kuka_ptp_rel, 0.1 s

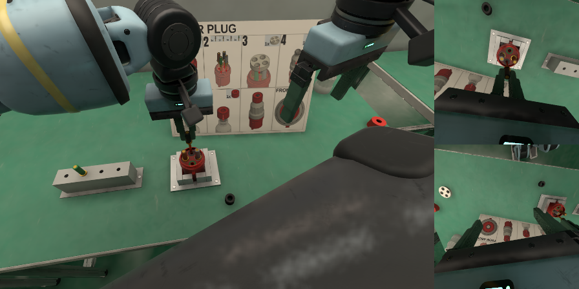R joints 25 126 24 135 130 -78 49, 313 -299 240, 0 0 -100, 0 100 0, 110. L joints 127 -3 -92 84 100 -89 67, 436 -100 138, 0 0 -100, 34 94 0, 10. Torso joints 407. Camera 178 -35 452, 52 -28 -81, -48 -88 0

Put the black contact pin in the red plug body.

L: PTP_REL {A1 -0.16, A2 -0.07, A3 -0.10, A4 -0.12, A5 -0.14, A6 0.10, A7 -0.06}
L: GRIP(0.4)
